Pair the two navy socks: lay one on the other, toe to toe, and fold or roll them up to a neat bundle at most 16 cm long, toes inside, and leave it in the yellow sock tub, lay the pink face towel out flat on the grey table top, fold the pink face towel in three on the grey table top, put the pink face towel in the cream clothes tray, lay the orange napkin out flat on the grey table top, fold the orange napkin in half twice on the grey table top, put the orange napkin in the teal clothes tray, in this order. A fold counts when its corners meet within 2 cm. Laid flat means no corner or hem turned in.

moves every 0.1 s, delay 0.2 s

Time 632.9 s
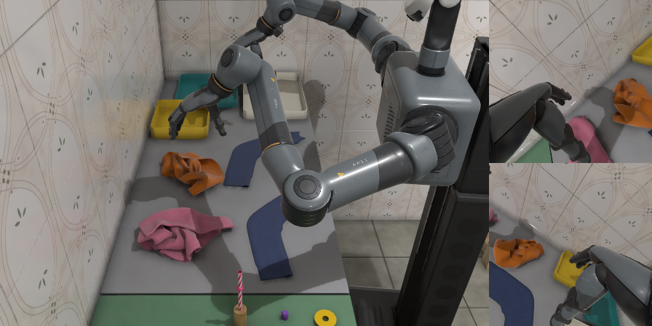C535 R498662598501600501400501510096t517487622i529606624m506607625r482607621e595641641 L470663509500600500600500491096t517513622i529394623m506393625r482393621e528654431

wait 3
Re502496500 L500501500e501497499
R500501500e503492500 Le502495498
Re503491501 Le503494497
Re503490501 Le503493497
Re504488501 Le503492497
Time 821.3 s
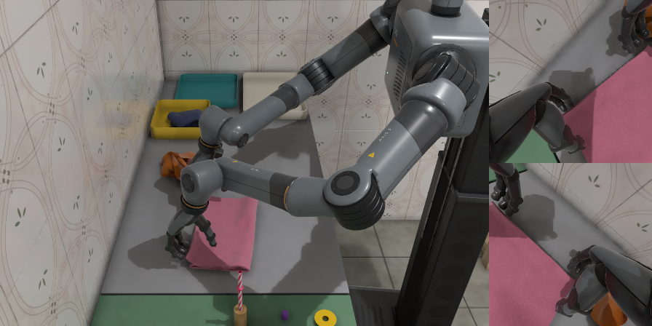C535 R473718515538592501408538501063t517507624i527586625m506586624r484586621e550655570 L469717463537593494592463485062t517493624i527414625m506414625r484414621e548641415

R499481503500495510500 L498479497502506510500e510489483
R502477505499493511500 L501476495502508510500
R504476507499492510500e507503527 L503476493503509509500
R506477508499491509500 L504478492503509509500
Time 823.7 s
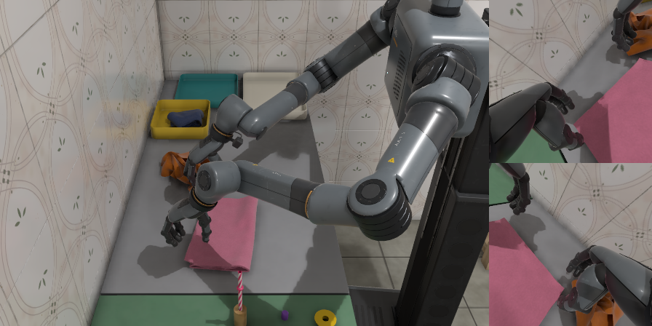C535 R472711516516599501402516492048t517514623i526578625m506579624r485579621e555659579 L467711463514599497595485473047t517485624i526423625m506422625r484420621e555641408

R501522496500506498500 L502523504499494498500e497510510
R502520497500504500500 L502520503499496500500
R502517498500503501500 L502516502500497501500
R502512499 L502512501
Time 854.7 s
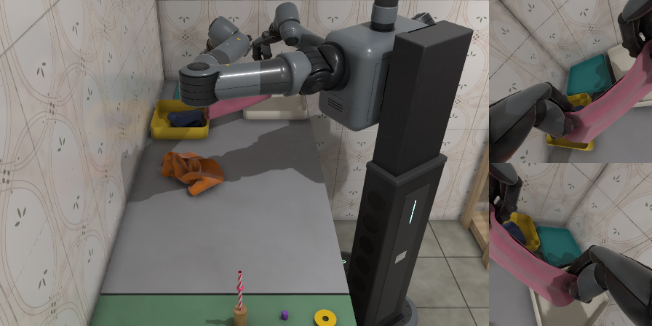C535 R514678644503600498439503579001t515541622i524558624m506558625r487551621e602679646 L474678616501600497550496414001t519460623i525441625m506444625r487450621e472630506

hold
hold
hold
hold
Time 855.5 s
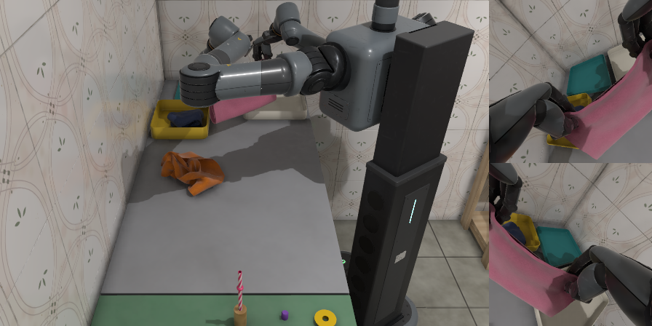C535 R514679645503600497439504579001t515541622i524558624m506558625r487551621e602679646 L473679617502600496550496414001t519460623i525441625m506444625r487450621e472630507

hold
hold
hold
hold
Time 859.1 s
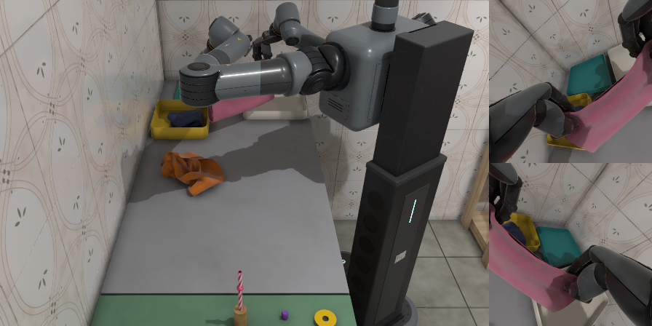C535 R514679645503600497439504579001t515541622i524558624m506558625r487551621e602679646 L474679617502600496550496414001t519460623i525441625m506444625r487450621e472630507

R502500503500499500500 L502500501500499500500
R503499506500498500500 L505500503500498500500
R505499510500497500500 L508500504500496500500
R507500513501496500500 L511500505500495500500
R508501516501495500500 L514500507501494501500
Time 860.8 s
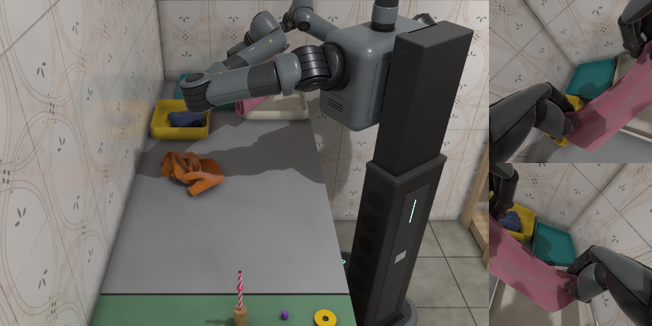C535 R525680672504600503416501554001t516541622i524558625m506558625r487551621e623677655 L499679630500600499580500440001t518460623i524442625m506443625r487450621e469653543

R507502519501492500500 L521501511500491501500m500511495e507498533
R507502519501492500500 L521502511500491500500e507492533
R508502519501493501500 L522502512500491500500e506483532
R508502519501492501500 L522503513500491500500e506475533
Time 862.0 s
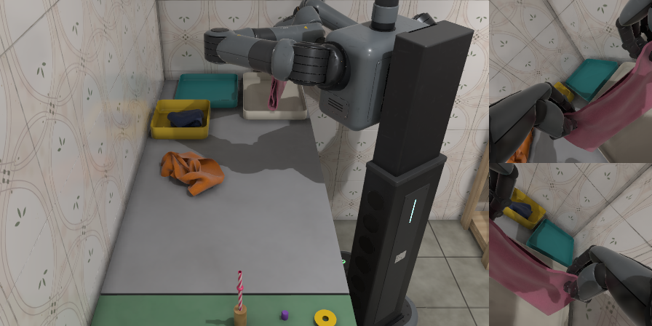C535 R534683696499600509402497521001t517541622i524558625m506557625r487551621e635673658 L527683648496600500597504476001t517460623i524442625m506443625r487450621e484633585

R506502515501493501500 L519503514500492500500e523490521
R506505512501494501500 L517505511500493500500e520490518
R504503510501495500500 L514503509501495500500e518488513
R503502507501496500500 L510503506501496501500t504473487e514489510
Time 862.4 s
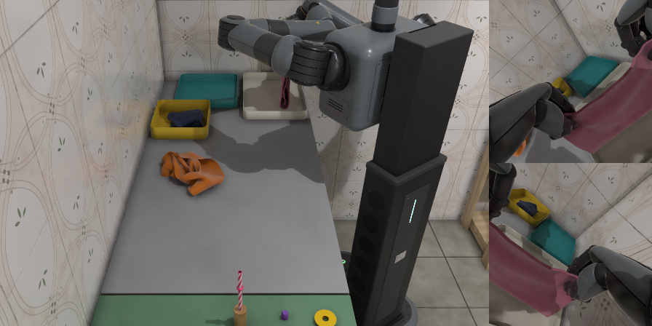C535 R537685702497599510401496510000t517541622i525558625m506557625r487551621e637671659 L535685654496600500599504488001t516460623i524443625m506443626r487451621e494629594

R502504504 L506502504e511493507
R501501503500499500500 L503500502500499500500
R500500501500499500500
L500499500
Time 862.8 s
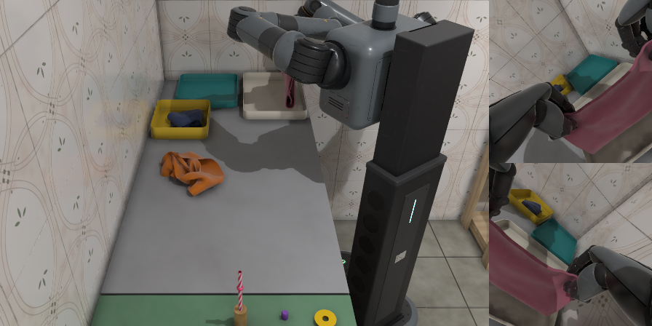C535 R538687705496599511400496505000t517541622i525558625m506557625r487551621e637671659 L539686656495600500600505493001t516460623i524443625m506443626r487451621e498625597

hold
hold
hold
hold
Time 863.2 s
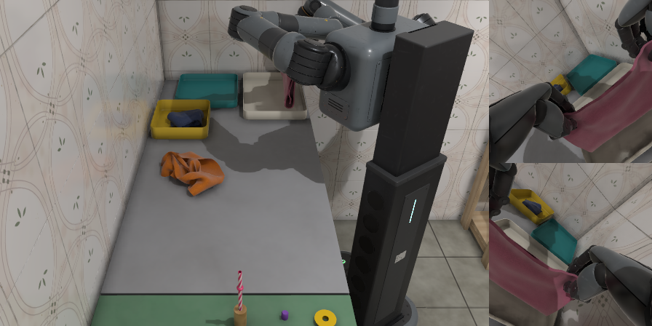C535 R538687705496599511400496505000t517541622i525558625m506557625r487551621e637671659 L539686656495600500600505493001t516460623i524443625m506443626r487451621e498625597

hold
hold
hold
hold
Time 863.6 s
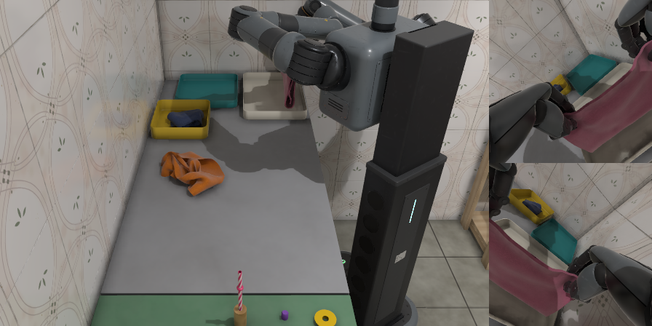C535 R538687705496599511400496505000t517541622i525558625m506557625r487551621e637671659 L539686656495600500600505493001t516460623i524443625m506443626r487451621e498625597

hold
hold
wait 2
R502501500 L502501499e502495501
R504503500 L503503499500499500500
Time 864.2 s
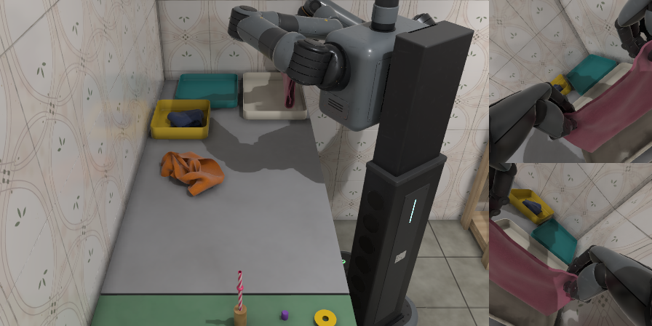C535 R538687705496599511400496505000t517541622i525558625m506557625r487551621e637671659 L539686656495600500600505493001t516460623i524443625m506443626r487451621e498625597

R505505500 L505505500e506493503
R506507500 L505507500e506492503
R505509501 L505509500e506494503
R504511501 L504512499e506496503
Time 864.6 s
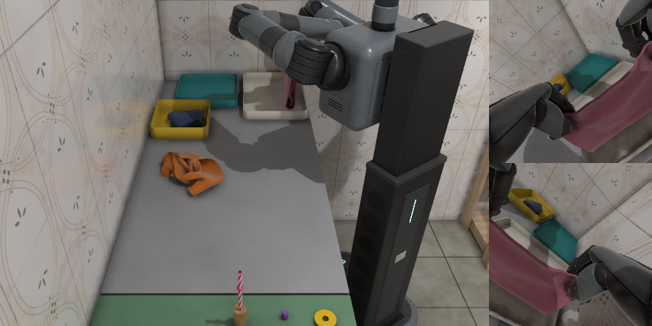C535 R540688705496599511400496505000t517541622i525558625m506557625r487551621e639672658 L541688656495600500600505494001t516460623i524443625m506443626r487451621e501623598

R502515499 L503514499500500499500e506495503
R501515499500500499500 L501514499e505492502
R498514500500500498500 L498513499500500498500e502492500
R494512500500500497500 L494511499500500497500
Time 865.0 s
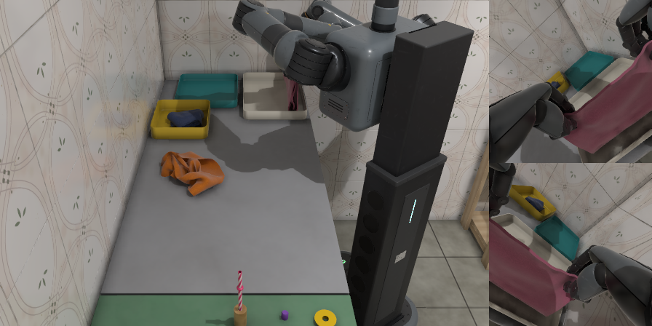C535 R541694705496599511400496505000t517541622i525558625m506557625r487551621e640674657 L542693656496600500600504494001t516460623i524443625m506443626r487451621e503620600

R489508500500500497500 L488508500500500497500e492498495
R484506500500500497500 L483506500500500497500
R483506500 L484505500500500497500
R485506500500500498500 L485507500500500497500
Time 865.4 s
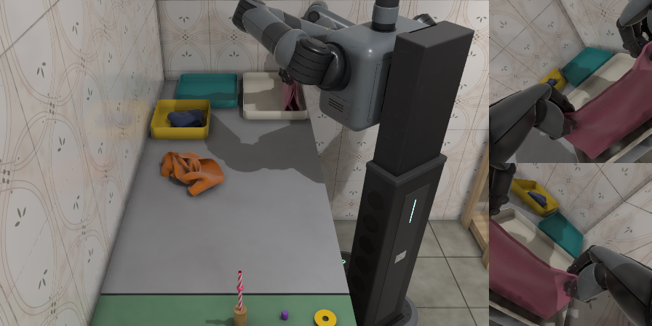C535 R538698705500599511400500505000t517541622i525558625m506557625r487551621e635674657 L539698656499600500600501494001t516460623i524443625m506443626r487451621e500619598

R487508500501500497500 L486509500500500498500
R487509500501500497500 L487510500500500498500
R487510500500499498500 L487511500500500497500
R488509501500500498500 L488510500500500497500
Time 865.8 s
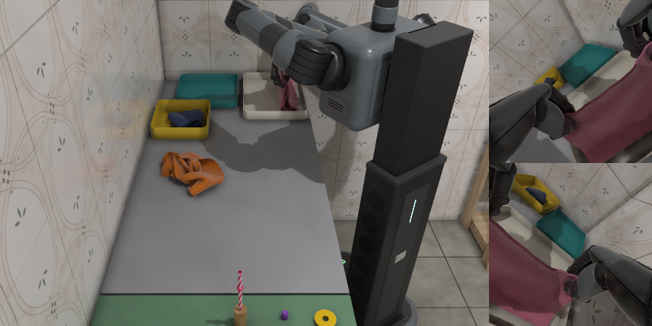C535 R532702705504599511400504505000t517541622i525558625m506557625r487551621e629673658 L533701656503600500600497494001t516460623i524443625m506443626r487451621e496621595

R489510500500500497500 L489510499499500497500e491509494
R489510500500500497500 L489510499500500497500
R489511500500500497500 L489511499500500497500
R490511500500500498500 L489512498500500498500
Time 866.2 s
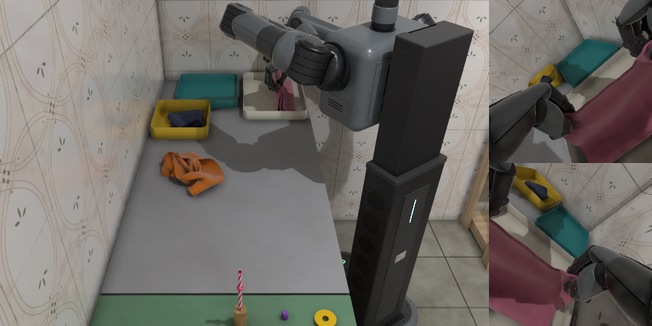C535 R526707705509599511400508505001t517541622i525558625m506557625r487551621e623672658 L527706656508600499600492494001t516460623i524443625m506443626r487451621e492624592

R490512500500500498500 L490512499500500498500
R490512500500500497500i499482493 L490512500500500497500
R489512500500500497500 L490512500500500497500
R489512500500500497500r500499500 L489511499500500497500
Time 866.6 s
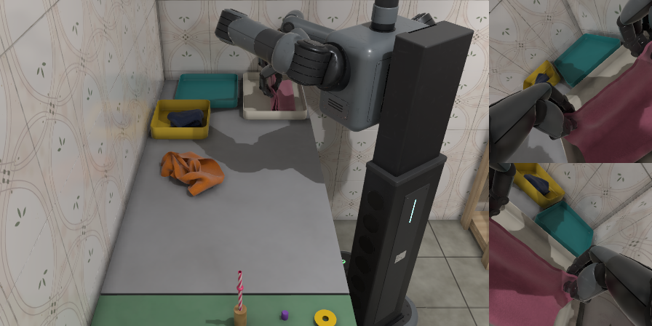C535 R522711705512599510401512505001t517540622i524558625m506557625r487551621e617671658 L523711656511599499599489494001t516460623i524443625m506443625r487451621e489627590

R490511500 L490511500500500497500
R491511500501499498500t503526488 L491510500
R492510500501499498500 L492509499500500498500
R494507500500500498500 L493508500
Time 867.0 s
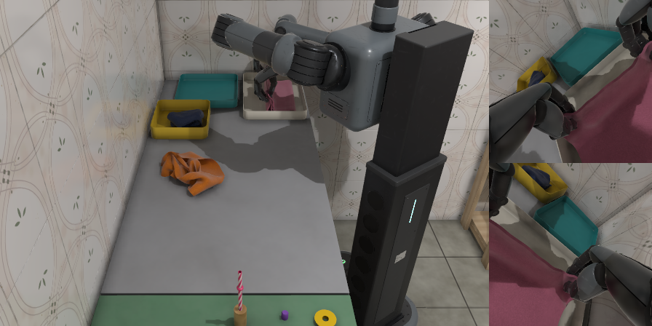C535 R518717705516598510401516505000t517540622i524558625m506557625r487551621e611670657 L519716656515599499599485494001t516460623i524443625m506443625r487451621e487629588

R496505499 L495506500500500499500
R497504499m500490495 L497504500500500499500
hold
L500501500
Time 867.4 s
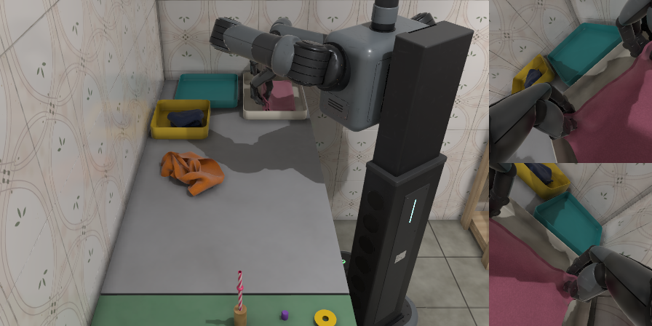C535 R516720705518598510402518505000t517540622i524558625m506557625r487550621e607670656 L516719656517598499598483494001t516460623i524443625m506443625r487451621e486631586

hold
hold
R499499500t503525488 L499498499t504473488
R497497500t501513494i499492496m500499498r499509501 L497497499500500501500t503486494i499507497m500502498r499491501
R495496500500500501500t500487501i501512500m500512500r498521502 L496496500t501512501i501487501m500485500r498477502
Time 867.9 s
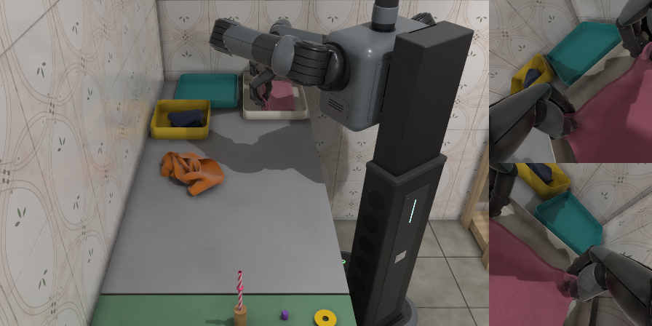C535 R515720705518598511402518505000t517540622i524558625m506557625r487550621e607670656 L516719656518598499598482494001t516460623i524443625m506443625r487451621e485631586

R495495499t499468502i502526500m500523500r497532501 L496496500500500501500t501530501i502478500m500474499r497466501
R495494499500500501500t500465501i502525500m500522500r498523499 L496496500500500501500t501534500i503472499r498476499
R495494499500500501500t500476500i502518500 L496496500500500502500t500525500i502480499m500485499
R496496500500500501500t500491499i501507499m500510499r499507498 L496496500t500510499i501491499m500493499r499494498
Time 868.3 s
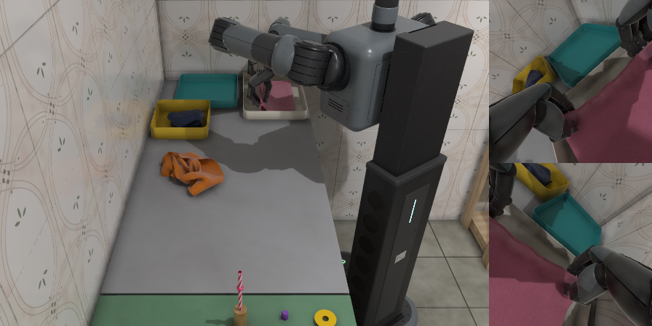C535 R513718705517598510402517505046t517516625i527580625m506577625r485579623e606669656 L514718656516599499599484494045t517483624i526423625m506421625r485420623e485630586

R496497500500500501500t500499500i500502500 L497497500500500501500t500502500i500498500m500497500
R498498500 L498498500t500499500
Rm500501500
hold
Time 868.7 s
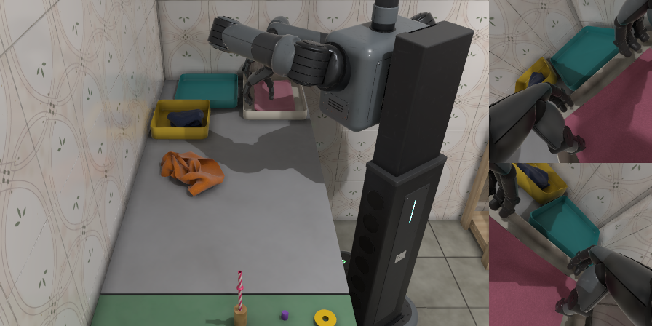C535 R512717705516598510401515505063t517507624i527586625m506586624r484585621e605668656 L513717656514599499599486494063t517493623i527414624m506414624r484415621e485629585

R500500500
hold
Le497513497
Le494528492
Le494537489
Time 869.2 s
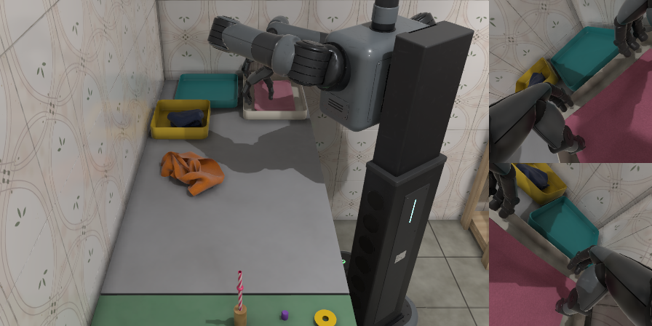C535 R512717705516598510401515505062t517508624i527586625m506586624r484586621e605668656 L513716656514599499599486494062t517492623i527414625m506414625r484414621e484631585

Le497538489
Le500538489
Le503538490
Le506538490
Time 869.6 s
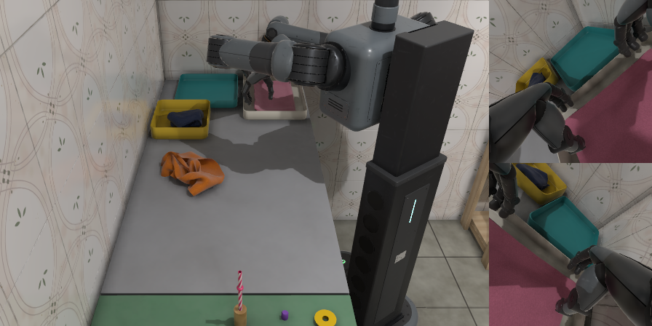C535 R511717705516598510401515505062t517508624i527586625m506586624r484586621e605668656 L513716656515599499599485494062t517492623i527414625m506414625r484414621e483647580

R500498500 L500499500e507534491
R501492500500501501500 L500493499500502501500
R502485499500502502500 L500486497501505502500
R503476498500502503500 L500475496501508503500
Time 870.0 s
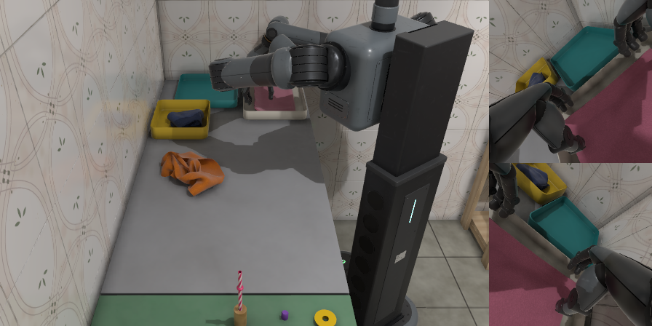C535 R511716705516598510401515505062t517508624i527586625m506586624r484586621e605668656 L513716656515599499599485494062t517492623i527414625m506414625r484414621e485659576

R504470497499503503500 L499469493501511503500
R505470497499505504500 L499470491501513503500
R505475496499506504500 L498476489500515503500
R506479495499507503500 L497480488501517502500
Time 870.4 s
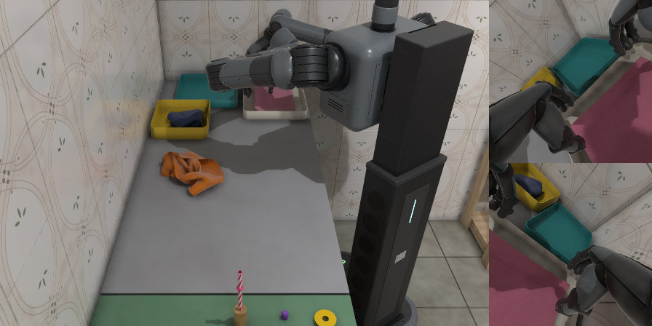C535 R513705704512599509401511509062t517508624i527586625m506586624r484586621e610668658 L512705654510599499597490480062t517492623i527414625m506414625r484414621e480654573

R507481496498508502500 L496483486501518502500
R508482494498509502500 L494485482501518501500
R510484493499509502500 L493486479501518501500
R511484493499509502500 L492487477501518501500
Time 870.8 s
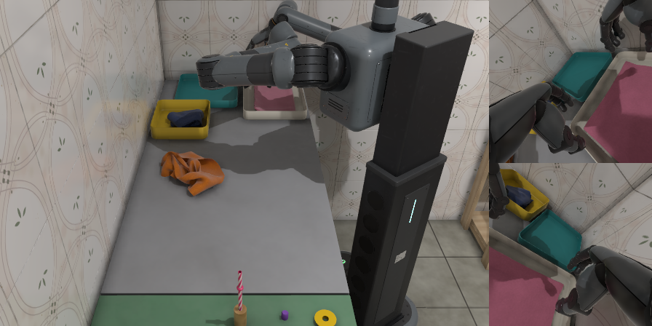C535 R515696702508600506402507520062t517508624i527586625m506586624r484586621e614670658 L511697648506600498590494456062t517492623i527414625m506414625r484414621e473649564

R512486493498508502500 L491488475501518502500
R514488493498508502500 L488489473501518502500
R514490493499508502500 L488492473501518501500
R510493494499506502500 L491495478500513500500
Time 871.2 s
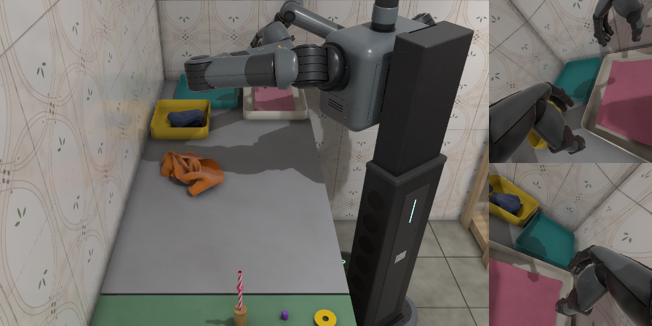C535 R520690699505600503405504532062t517508624i527586625m506586624r484586621e620672658 L507691638503600499574497433062t517492623i527414625m506414625r484414621e467643546

R507497496499504501500 L494497485500508500500
R505499498499503500500 L496500490500506500500e500498481
R505500498499502500500 L496500491500505500500e502510482
R505499497500502501500 L501499493500507501500e506535485
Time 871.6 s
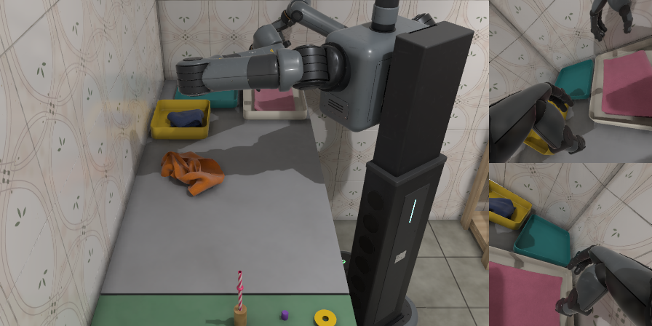C535 R524687697503600502408502540062t517508624i527586625m506586624r484586621e623674657 L503689629502600499561498421062t517492623i527414625m506414625r484414621e466639533

R504498496500502501500 L502498492501507501500e516567486
R505498497499503501500 L496499488501505501500e531587482
R506498497499504501500 L490500484500505501500e548594483
R506498497 L490501485500504501500e554580490
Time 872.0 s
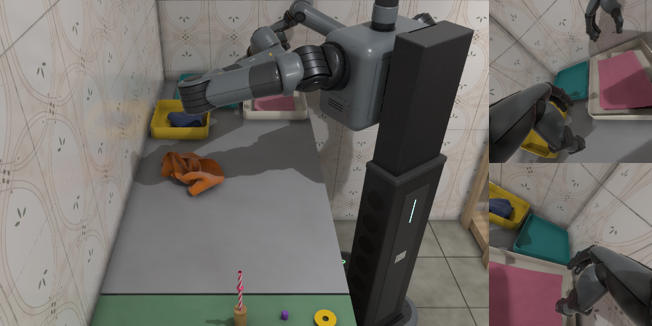C535 R526687696502600501410501543062t517508624i527586625m506586624r484586621e626675656 L503689626501600500553499415062t517492623i527414625m506414625r484414621e473663526

R503500498500501500500 L495503490e535544497
R501500500 L499501497
hold
hold
